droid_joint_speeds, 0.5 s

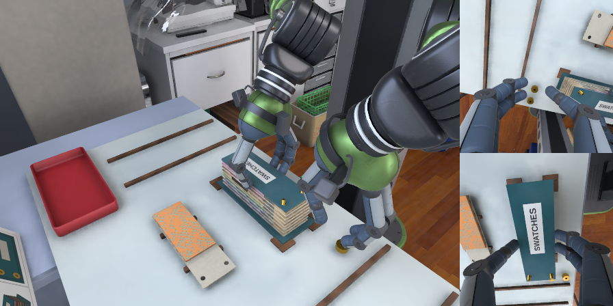R joints -50 16 82 -31 -72 -127, 462 150 85, 0 0 -100, -100 -1 0, 54, tips 0 -35 145, 12 35 147, -12 36 146. L joints 23 6 100 42 -110 90, 479 315 117, 0 0 -100, 18 -98 0, 28, tips 0 23 145, 12 -22 146, -12 -22 146. Torso joints 663. Base. Camera 749 465 446, -46 -66 -60, -81 59 -3

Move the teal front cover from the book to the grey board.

[0.00, 0.00, 0.07, 0.01, -0.06, -0.04, 0.69, 0.000, 0.000, 0.000, 0.000, 0.000, 0.000, 0.000, 0.000, 0.000, 0.00, 0.00, 0.00, 0.00, 0.00, 0.00, 0.78, 0.000, 0.000, 0.000, 0.000, 0.000, 0.000, 0.000, 0.000, 0.000, 0.000, 0.000, 0.000, 0.000]
